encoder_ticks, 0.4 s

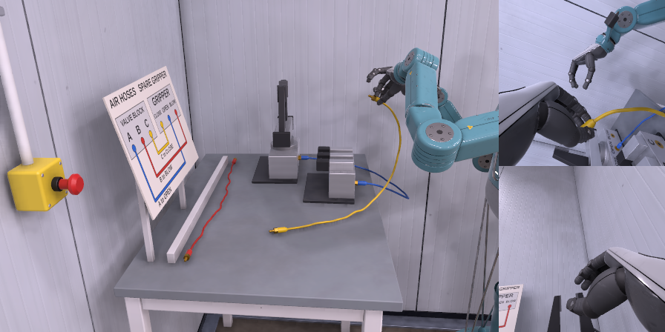R joints 15 5 -1 136 20 -36 36, 512 -162 1205, 77 62 -16, 50 -44 75, 26, tips 15 26 125, 21 67 126, 4 67 125. L joints 81 33 -54 122 63 -63 0, 474 3 1192, 53 -23 -81, -16 92 -37, 9, tips 14 -35 124, 21 -58 126, 5 -60 125. Torso joints 331. Base. Camera 352 1417 1520, 35 -87 -36, -93 -35 -5
2215,2103,2038,3599,2277,1638,2459,26,15,26,125,21,67,126,4,67,125,2975,2428,1431,3433,2760,1337,2048,9,14,-35,124,21,-58,126,5,-60,125,331,0,0,2048

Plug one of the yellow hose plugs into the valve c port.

2215,2104,2038,3599,2279,1639,2459,26,15,26,125,21,67,126,4,67,125,2965,2276,1292,3302,2653,1291,2032,0,16,-51,119,20,-46,121,4,-55,123,331,0,0,2048
